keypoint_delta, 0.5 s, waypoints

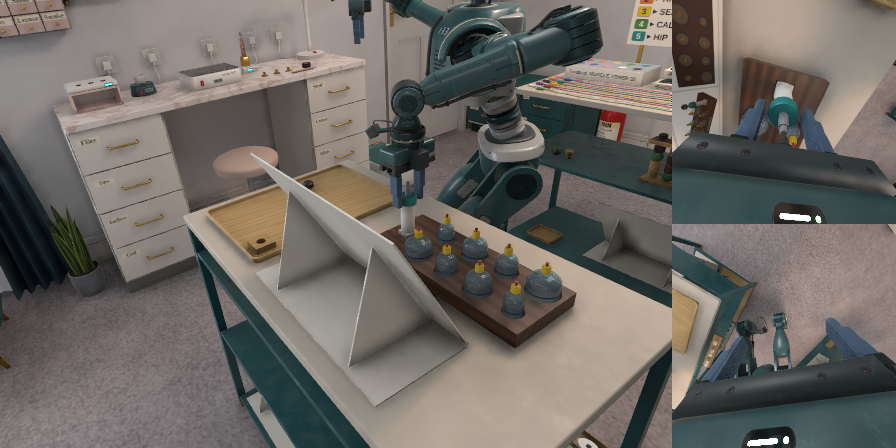R 61 220 1644, 0 100 0, 16 0 99, 110. L 114 438 848, 0 100 0, 81 0 58, 50. Base. Camera 558, -4 50 87, 100 9 0

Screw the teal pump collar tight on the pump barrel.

R500500500 L500500500487500513512500487 B500500500
